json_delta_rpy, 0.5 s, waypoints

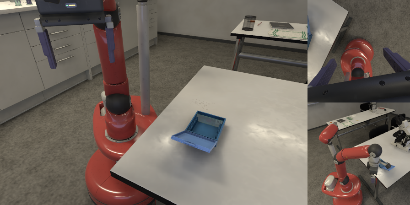R 399 -87 221, 0 0 -100, 0 -100 0, 110. Camera 832 -53 368, -81 23 -54, 28 96 0

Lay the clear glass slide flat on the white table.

{"arm": {"position": {"x": 3.0, "y": 33.2, "z": -15.5}, "rotation": {"roll": -0.1, "pitch": 0.2, "yaw": -4.6}, "grip": 0.95}}
